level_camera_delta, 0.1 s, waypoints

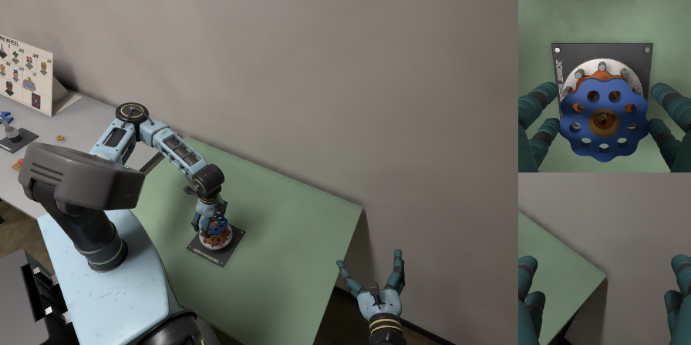R 280 683 325, 9 20 98, 91 -42 0, 112, tips 19 -66 131, 19 66 131, -19 66 131, -19 -66 131. L -137 880 570, -7 100 5, 47 -1 88, 80, tips 19 48 131, 19 -48 132, -19 -50 131, -19 50 131. Base. Camera 997, 2 75 67, 100 -3 0

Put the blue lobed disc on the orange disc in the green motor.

R500500500500499500500t500500500i500500500m500500500r500500500 L499526497499500500501t500500500i500500500m500515501r500485501 B500501500
